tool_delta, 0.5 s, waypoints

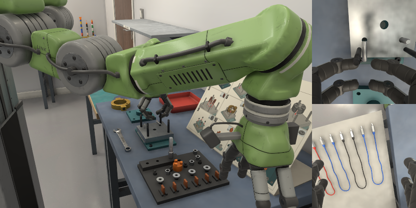R 152 311 343, 0 100 0, -14 0 99, 126, tips 18 -74 147, 18 74 147, -18 74 147, -18 -74 147. L -7 436 929, 0 100 1, -95 0 -32, 16, tips 18 17 131, 18 -15 131, -18 -15 131, -18 15 131. Base. Camera 481, 0 38 93, 100 1 0

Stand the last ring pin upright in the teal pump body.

R500500500t500500500i500500500m500500500r500500500 L500500514500500500504t500501499i500497500m500498500r500503500
